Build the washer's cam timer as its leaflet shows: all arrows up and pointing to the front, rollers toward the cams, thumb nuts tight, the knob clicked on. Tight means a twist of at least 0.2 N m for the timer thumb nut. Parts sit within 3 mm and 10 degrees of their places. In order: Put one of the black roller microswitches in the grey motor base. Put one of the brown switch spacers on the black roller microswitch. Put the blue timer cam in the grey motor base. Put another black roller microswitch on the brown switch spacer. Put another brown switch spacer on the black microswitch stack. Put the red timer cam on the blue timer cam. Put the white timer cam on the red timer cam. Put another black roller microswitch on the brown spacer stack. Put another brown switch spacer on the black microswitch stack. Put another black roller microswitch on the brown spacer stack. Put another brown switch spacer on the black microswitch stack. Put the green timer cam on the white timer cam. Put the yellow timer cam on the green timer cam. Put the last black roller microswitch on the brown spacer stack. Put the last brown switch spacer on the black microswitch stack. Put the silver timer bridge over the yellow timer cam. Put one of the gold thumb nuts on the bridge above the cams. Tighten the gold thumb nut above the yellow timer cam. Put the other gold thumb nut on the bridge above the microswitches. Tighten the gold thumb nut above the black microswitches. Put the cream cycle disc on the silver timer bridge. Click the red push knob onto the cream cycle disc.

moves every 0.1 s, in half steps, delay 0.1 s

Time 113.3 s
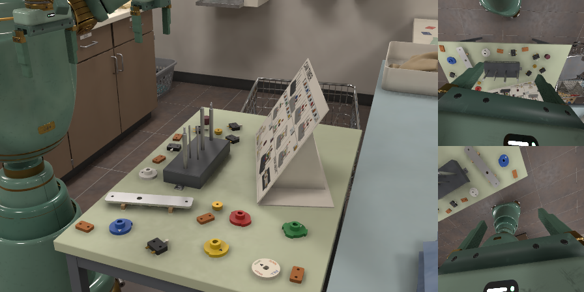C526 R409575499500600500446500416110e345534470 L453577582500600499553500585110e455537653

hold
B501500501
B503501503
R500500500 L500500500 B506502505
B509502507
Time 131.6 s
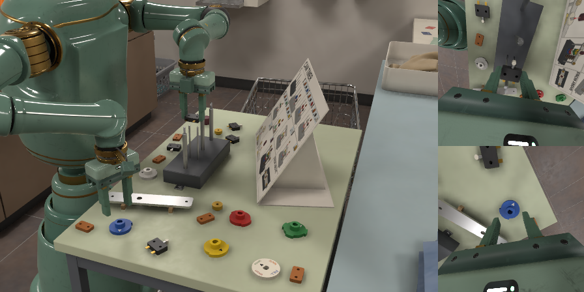C526 R442650478500600500432500427048e382573444 L482624547500600500594500465040e496572618

L501512501
L500506500
hold
hold
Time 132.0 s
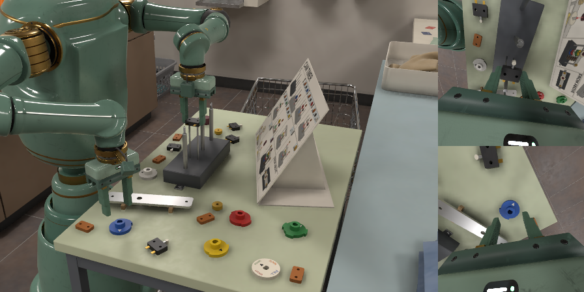C526 R442650478500600500432500427048e382573444 L482627547500600500594500465040e496574618

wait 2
L499500501
L499502501500498500500
L497502503
L498502504
L500504503
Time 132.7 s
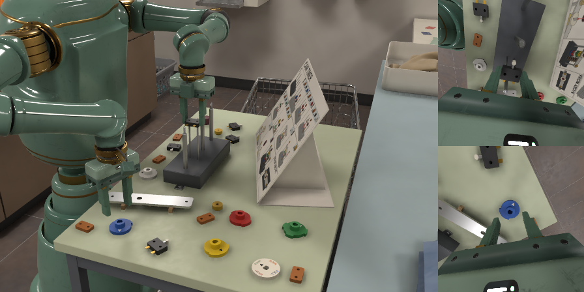C526 R442650478500600500432500427048e382573444 L482627548500600500594500466040e496574618

L500506500
L500506500
L499506501
L499506501
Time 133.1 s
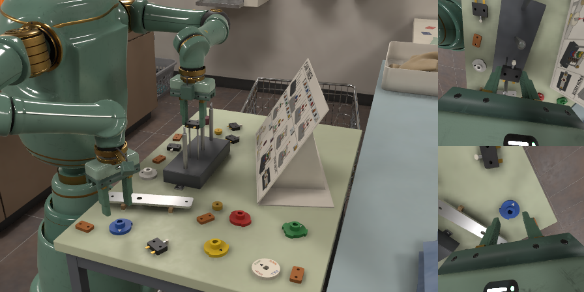C526 R442650478500600500432500427048e382573444 L482629548500600500594500466040e497575618

L499508501
L499508501
L500508503
L500510503
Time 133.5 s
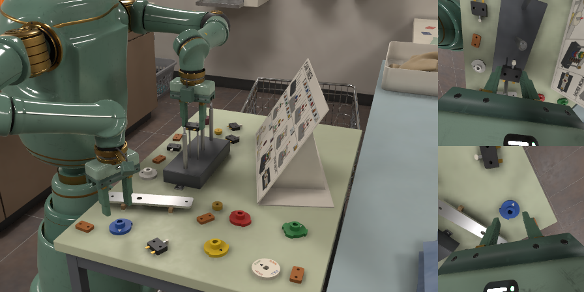C526 R442650478500600500432500427048e382573444 L482630548500600500594500466040e496577618

L501512501
L501512501
L499510501
L499510501
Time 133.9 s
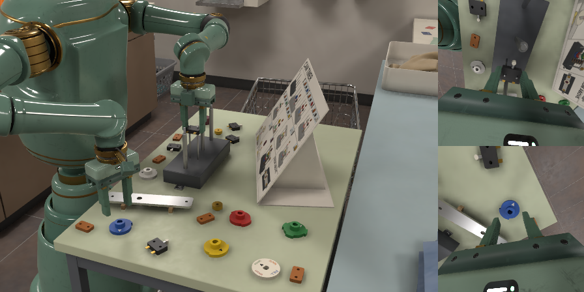C526 R442650478500600500432500427048e382573444 L482633548500600500594500466040e496578618

L499510501
L500510503
L500510503
L500510503
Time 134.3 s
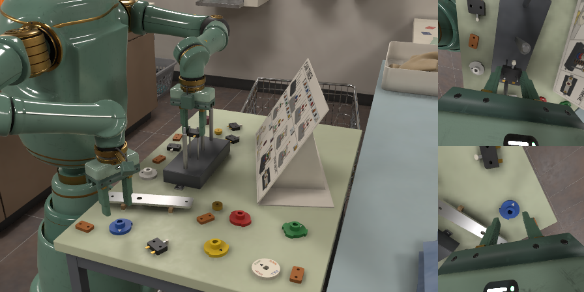C526 R442650478500600500432500427048e382573444 L482635548500600500594500466040e496580618

L500510503
L500510503
L500510503
L499510501
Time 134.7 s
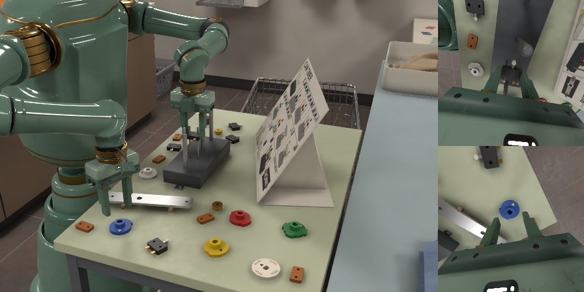C526 R442650478500600500432500427048e382573444 L482637548500600500594500466040e496582619

L499512501
L499512501e497518500
L499512501e499518501
L500510503
